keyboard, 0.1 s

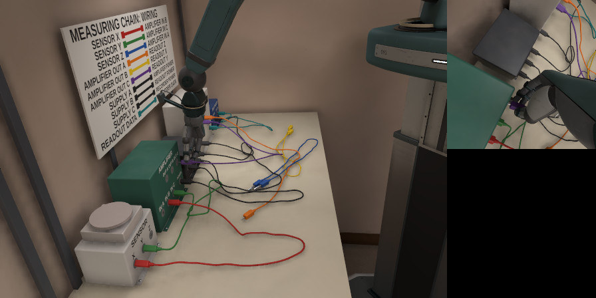R -149 452 877, -30 79 -53, 27 61 75, 7, tips 8 36 123, 24 56 125, 6 60 125. Base. Camera 567, -4 44 90, 100 9 0

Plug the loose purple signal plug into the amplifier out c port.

> x7
